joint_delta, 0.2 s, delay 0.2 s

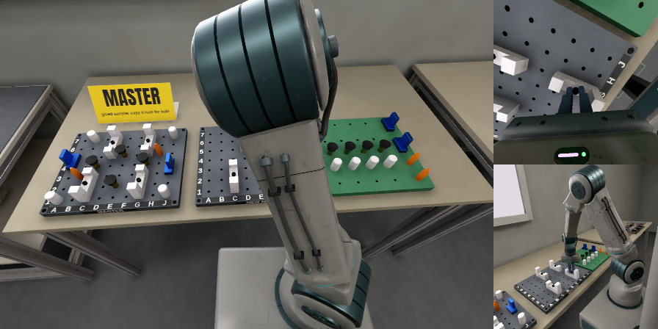R joints -61 24 -66 136 37 40 26, 394 25 61, 0 1 -100, -85 -53 -1, 11. Torso joints 494. Base. Head -1 54. Camera -4 149 645, 58 -1 -81, -1 -100 0

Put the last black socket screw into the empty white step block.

R431600388502626570868489 E499500
